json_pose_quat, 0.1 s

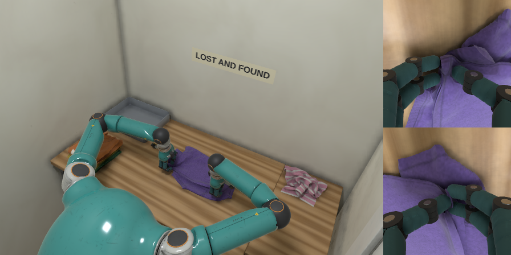R 520 -140 830, 26 0 -97, -97 1 -26, 0, tips 0 -4 138, 12 8 141, -12 8 142. L 513 134 828, 26 0 -97, 97 -1 26, 13, tips 0 14 142, 12 -16 144, -12 -15 144. Base. Camera -280 -504 1885, 65 43 -63, 58 -82 4
{"right": {"position": [0.520, -0.140, 0.830], "rotation": [0.091, -0.699, 0.703, -0.093], "gripper": 0.000, "thumb": [0.000, -0.004, 0.138], "index": [0.012, 0.008, 0.141], "middle": [-0.012, 0.008, 0.142]}, "left": {"position": [0.513, 0.134, 0.828], "rotation": [0.092, 0.703, 0.699, 0.092], "gripper": 0.013, "thumb": [0.000, 0.014, 0.142], "index": [0.012, -0.016, 0.144], "middle": [-0.012, -0.015, 0.144]}, "base": [0.000, 0.000, 0.000]}

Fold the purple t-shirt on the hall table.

{"right": {"position": [0.521, -0.140, 0.830], "thumb": [0.000, 0.008, 0.133], "index": [0.012, -0.004, 0.137], "middle": [-0.012, -0.004, 0.138]}, "left": {"position": [0.514, 0.134, 0.827], "gripper": 0.000, "thumb": [0.000, -0.001, 0.136], "index": [0.012, -0.002, 0.140], "middle": [-0.012, -0.001, 0.140]}}
